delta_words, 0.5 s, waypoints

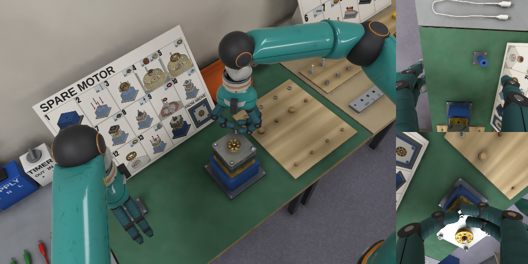R 26 651 446, -2 99 -10, 98 -1 -22, 5, tips 0 -12 129, 12 6 128, -12 13 132. L -217 607 237, 0 100 0, -57 1 82, 126, tips 0 76 146, 12 -74 147, -12 -74 147. Base. Camera 778, -9 82 56, 99 11 0

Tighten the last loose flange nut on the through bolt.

R left 2 down 1 away 1 ccw 15 tipleft 2 close 5t500505498i500498501m500493497 L right 0 close 1t500500500i500500500m500500500 B500500500
